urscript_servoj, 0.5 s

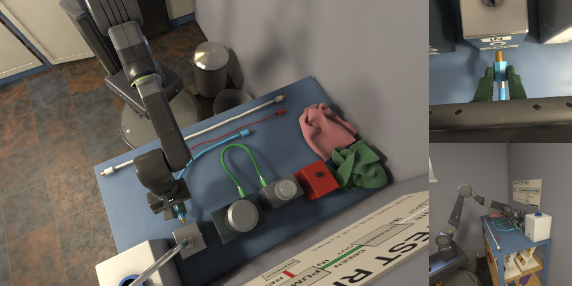R joints 26 38 73 1 44 -1, 606 -339 53, 38 -18 -91, -43 -90 -1, 20. Torso joints 281. Base. Camera 727 -316 785, -23 28 -93, 77 64 0
servoj([0.4574, 0.6623, 1.2689, 0.0168, 0.7722, -0.0254])
rq_move(210)
set_torso([0.281])
set_base([0.000, 0.000, 0.0000])

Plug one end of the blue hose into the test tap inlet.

servoj([0.4559, 0.6931, 1.2151, 0.0144, 0.8054, -0.0276])
rq_move(255)
set_base([0.000, 0.000, 0.0001])
